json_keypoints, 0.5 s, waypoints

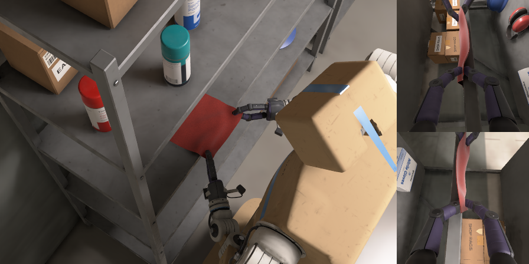R 346 -193 950, 77 64 -2, 1 1 100, 0, tips 0 -2 146, 0 8 146. L 342 -25 949, 71 -71 -2, -1 1 -100, 0, tips 0 8 147, 0 -7 148. Camera 8 523 2578, 23 -34 -91, -83 -56 0
{"right": {"points": [253.7, -270.1, 952.2, 345.7, -193.3, 940.2, 345.9, -193.0, 960.2], "thumb": [0.0, -2.1, 145.5], "index": [0.0, 7.9, 145.9]}, "left": {"points": [256.6, 59.7, 951.3, 341.6, -24.8, 939.4, 341.7, -25.0, 959.4], "thumb": [0.0, 8.1, 147.0], "index": [0.0, -6.8, 147.6]}}

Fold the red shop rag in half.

{"right": {"points": [254.4, -270.8, 951.5, 345.7, -193.2, 939.4, 345.9, -192.9, 959.4], "thumb": [0.0, 23.2, 129.4], "index": [0.0, -29.0, 120.5]}, "left": {"points": [256.8, 59.9, 952.5, 341.7, -24.5, 939.2, 342.0, -25.0, 959.6], "thumb": [0.0, -21.2, 129.5], "index": [0.0, 33.6, 119.1]}}
